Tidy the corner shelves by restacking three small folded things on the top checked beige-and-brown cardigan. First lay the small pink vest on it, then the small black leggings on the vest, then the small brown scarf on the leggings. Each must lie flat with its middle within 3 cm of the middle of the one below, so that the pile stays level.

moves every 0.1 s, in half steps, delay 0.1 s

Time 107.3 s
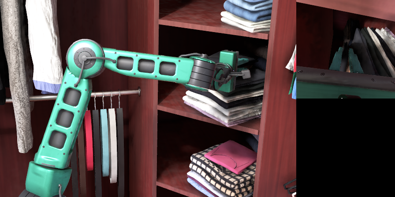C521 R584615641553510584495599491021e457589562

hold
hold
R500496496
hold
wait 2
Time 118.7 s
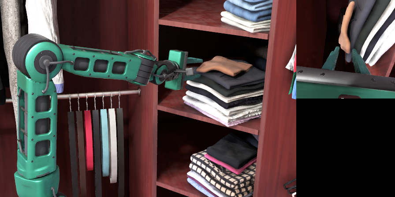C521 R545622653558520579489598484044e430579531

R506470504496498504500
R506476500
R506490504
R510498510498498502500
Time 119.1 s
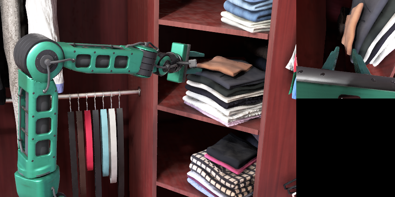C521 R546618655556523579487597482044e430579532

R516500516494498504500
R520500518494498504500
R520500522494498504500
R522500524496498504500
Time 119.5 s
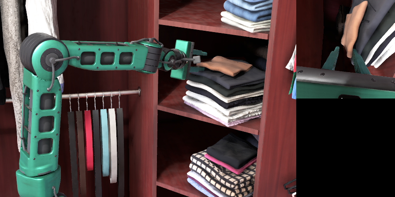C521 R550618659555527579484596477044e434580537

R522498526
R522498528498500500500
R520498528
R520500528500500500500
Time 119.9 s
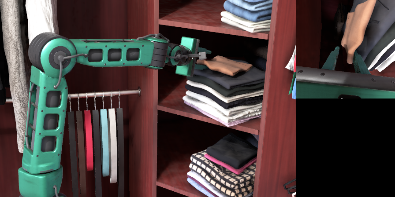C521 R554618665554529579484596475044e438581545

R518498524
R512498514
hold
hold
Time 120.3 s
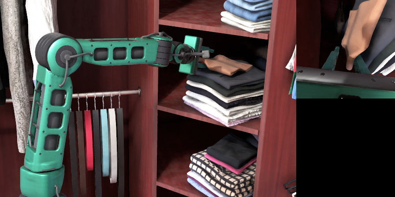C521 R556618669554529579483596476044e440582548

R502498496500500500460
R502498496500500500460
R502498498500500500460
hold
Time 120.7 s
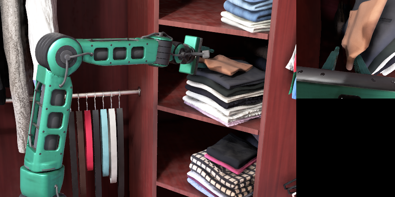C521 R556618669554530579483596476015e440582548

R502498498502500500492
R502498496502500500492
R502498496500500500492
R502498496500500500492
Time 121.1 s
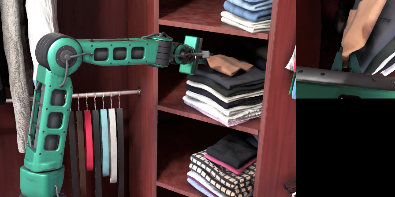C521 R556618669554529579483596476016e440582548

R500498498
hold
hold
hold
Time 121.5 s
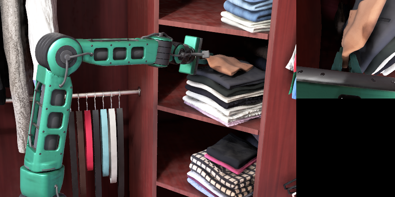C521 R556618669554529579483596476016e440582548

hold
hold
hold
R502496496
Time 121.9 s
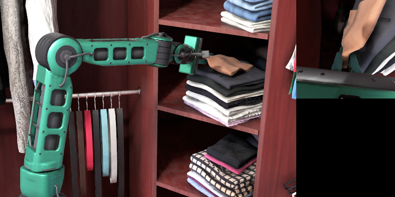C521 R556618669554529579483596476016e440582548

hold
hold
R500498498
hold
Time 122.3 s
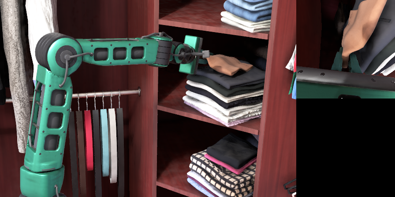C521 R556618669554529579483596476016e440582548

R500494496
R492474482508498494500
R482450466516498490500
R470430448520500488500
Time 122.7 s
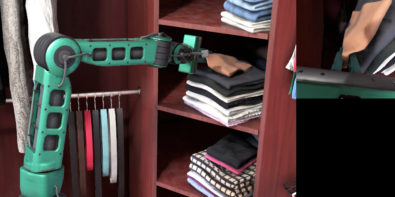C521 R554613666554522581487597482016e437581544

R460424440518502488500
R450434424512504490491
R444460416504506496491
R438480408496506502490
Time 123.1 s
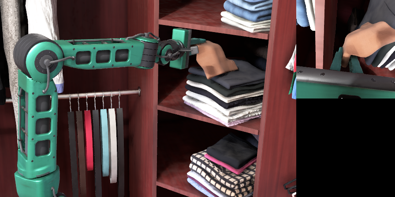C521 R542600648558512580493599490021e427579525

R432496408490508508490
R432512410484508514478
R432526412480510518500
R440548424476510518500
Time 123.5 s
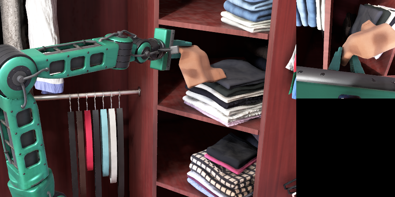C521 R528604630561527574483596480022e415583502

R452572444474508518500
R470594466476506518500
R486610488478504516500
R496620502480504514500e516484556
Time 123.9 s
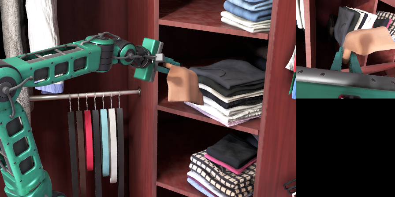C521 R522624624560545566471589465018e412584497

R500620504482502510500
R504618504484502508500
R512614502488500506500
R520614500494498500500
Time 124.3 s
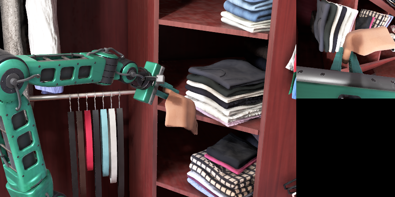C521 R523646626558554561466584458018e415582506

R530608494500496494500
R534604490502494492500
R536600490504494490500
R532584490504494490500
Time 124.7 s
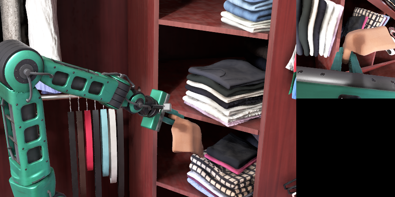C521 R529669625559550564473586457018e423579519

R524560490504496494500
R514532492502498498500
hold
R502500496
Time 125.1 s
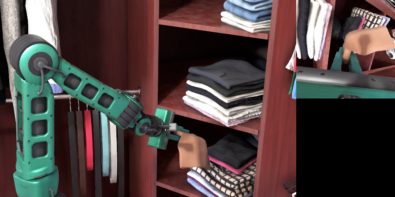C521 R533677624559547566476588458018e428579527

hold
R504500496502500498500
R522504484506498492500
R544508472510498486500
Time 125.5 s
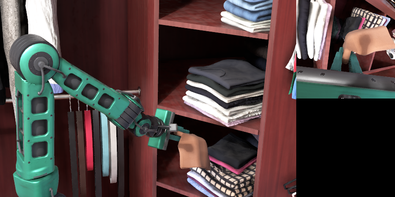C521 R536678622560543567480590460018e429579529

R562512460514496480500
R568514454516496478500
R576516462518496476500
R576516480518496476500
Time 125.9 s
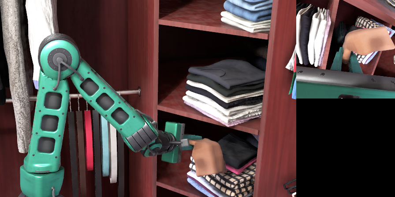C521 R548681616563528572493595469017e449583546

R576518504518498476500
R570516530518498478500e644578573
R566518552518498480500e630578551
R558516558518498482500e612574530
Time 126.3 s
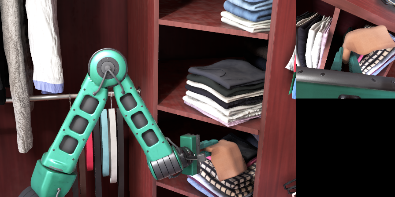C521 R563684621565510575508598480017e479597558

R554514562514498486500e592566518
R552512564512498488500e572556512
R552506562508498490500e552544510
R552504560506500494500e532534524
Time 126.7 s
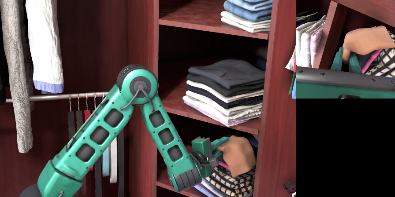C521 R574687635565497576518598488017e495609558

R550500558504500496500
R548500562504500496500
R546502558504500498500
R538500548504500498500
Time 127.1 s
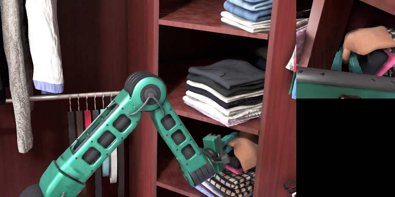C521 R586688648564493576520598492017e499614563

R526500532
R510498514
hold
R498498500
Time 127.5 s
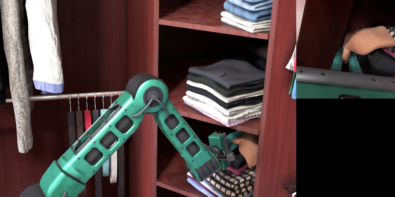C521 R588688651564492576521598493017e499615565

hold
R494500504
R486502510
R478502516502500502500
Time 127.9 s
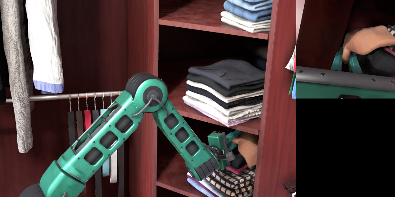C521 R587688653564492576521598493017e499615566

R476502516502500504500
R474504514502500504500
R474504514502500506500
R476506514504500506500
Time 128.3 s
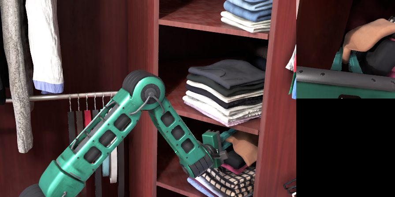C521 R581689657565493576517598495017e496613568

R480506508504500506500
R480510506502500508500
R478508508502498510500
R478512508502498512500
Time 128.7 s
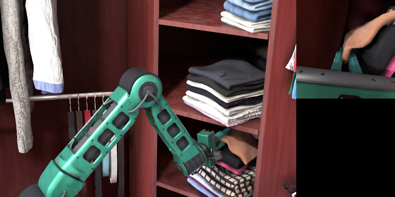C521 R577691659565495576512599497017e494612569

R480514506502500514500
R480512504500500516500
R480512504500500516500
R486510500500500514500
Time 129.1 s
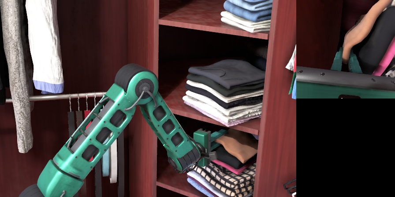C521 R573694661565501576501600498017e490609568

hold
hold
hold
R500498496
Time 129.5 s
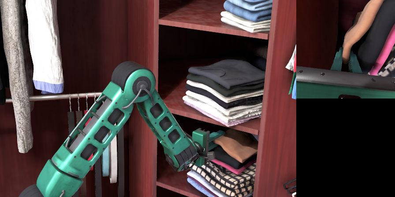C521 R572695662565504576498600497016e489608567

hold
hold
R498500496
hold
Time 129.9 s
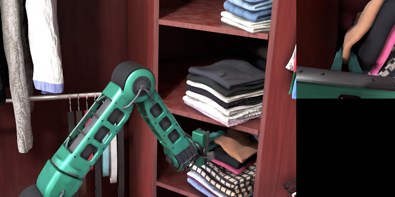C521 R571694661565504576498600497016e489608567

hold
hold
R502494496500500500515
R502488496500500500511
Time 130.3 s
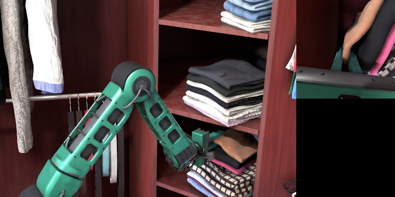C521 R571694661565504576498600497016e489607567

R500488496
R500494496500500502515
R496498500504500508500
R492496504508502516508
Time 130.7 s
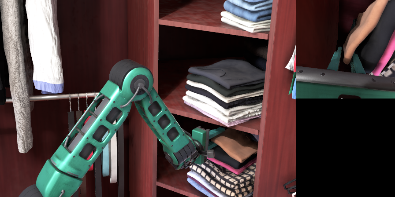C521 R571692662565504576495600498028e487606566

R482494508510502522500
R472492512512502526500
R472494510512502524500
R470492506510502520500
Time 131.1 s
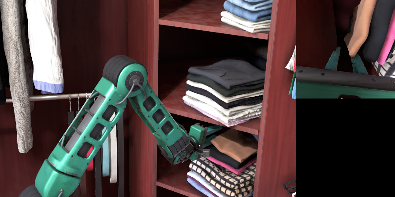C521 R565691665564509576477597508036e482602565

R462490482502500510500
R448486460494500502500
R440484438486498498500
R432484430484498496500
